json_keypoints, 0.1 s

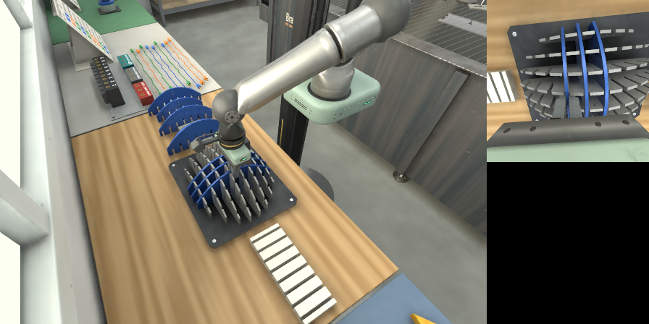R 224 -517 103, 0 0 -100, -100 -1 0, 5. Base. Camera 662 -721 674, -59 32 -74, 49 87 -2
{"arm": {"points": [224.0, -516.7, 222.9, 236.6, -516.7, 102.9, 211.9, -516.9, 102.9]}, "base": [0.0, 0.0, 0.000]}

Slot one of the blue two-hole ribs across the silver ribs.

{"arm": {"points": [224.2, -517.0, 222.4, 234.4, -516.8, 102.4, 214.4, -516.9, 102.4]}}
